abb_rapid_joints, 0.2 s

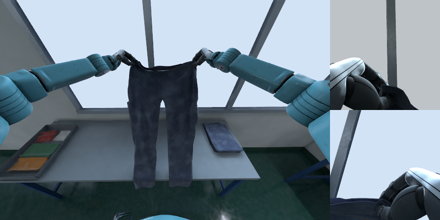R joints 92 30 -85 62 47 -24 72, 740 -163 816, 57 46 -68, 81 -18 55, 0, tips 15 43 122, 21 57 125, 4 56 124. L joints 97 32 -100 60 44 -10 98, 740 168 818, 55 -63 -56, -82 -28 -49, 0, tips 15 -42 122, 20 -55 125, 4 -55 125. Torso joints 746. Base. Head 0 40. Camera 95 0 1014, 77 0 -64, 0 -100 0
T_ROB_R: MoveAbsJ [91.6,30.2,-85.0,61.7,47.0,-24.2,71.6], vmax, fine, tool0;
T_ROB_R: g_MoveTo 0.0;
T_ROB_R: Set_thumb [15.1,42.8,121.9];
T_ROB_R: Set_index [20.5,57.3,125.2];
T_ROB_R: Set_middle [4.2,55.7,124.0];
T_ROB_L: MoveAbsJ [96.7,31.9,-100.1,60.2,44.3,-10.0,97.5], vmax, fine, tool0;
T_ROB_L: g_MoveTo 0.0;
T_ROB_L: Set_thumb [14.9,-42.0,122.4];
T_ROB_L: Set_index [19.9,-55.5,124.8];
T_ROB_L: Set_middle [3.7,-54.8,124.6];
Set_torso [746.4];
Set_base [0.0,0.0,0.0];
Set_head [0.0,40.0];

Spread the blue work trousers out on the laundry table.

T_ROB_R: MoveAbsJ [91.0,28.0,-84.5,58.1,45.5,-23.5,71.9], vmax, fine, tool0;
T_ROB_R: Set_thumb [18.1,63.6,112.0];
T_ROB_R: Set_index [19.6,39.9,117.6];
T_ROB_R: Set_middle [4.7,49.1,120.8];
T_ROB_L: MoveAbsJ [95.7,29.7,-98.9,56.6,43.2,-10.1,97.2], vmax, fine, tool0;
T_ROB_L: Set_thumb [18.1,-64.9,111.4];
T_ROB_L: Set_index [19.7,-38.2,116.9];
T_ROB_L: Set_middle [4.7,-47.5,121.2];
Set_base [0.2,-0.2,0.0];
